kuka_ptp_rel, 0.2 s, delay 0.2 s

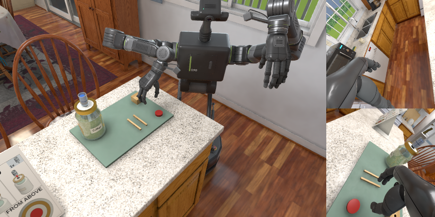R joints 139 50 -108 124 -95 103 -69, 428 -250 128, 0 -1 -100, 71 -71 1, 54, tips 15 13 124, 24 81 126, 6 81 126, -10 40 67, -21 39 60. L joints 134 27 -72 64 -98 106 -145, 542 189 378, 0 0 -100, -100 0 0, 96, tips 15 12 123, 21 -106 124, 4 -106 125, -13 -107 122, -28 -104 102. Torso joints 208. Base. Camera 1244 -86 832, -73 -9 -68, -12 99 0

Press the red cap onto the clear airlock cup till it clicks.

R: PTP_REL {A1 -2.55, A2 -1.88, A3 -1.53, A4 1.29, A5 -1.53, A6 -1.06, A7 5.15}
R: GRIP(53.6)
R: SET_little({little_x -0.2, little_y 0.0, little_z -1.1})
L: PTP_REL {A1 -0.16, A2 0.12, A3 -0.01, A4 0.25, A5 0.01, A6 -0.06, A7 0.12}
SET_torso({t1 0.9})
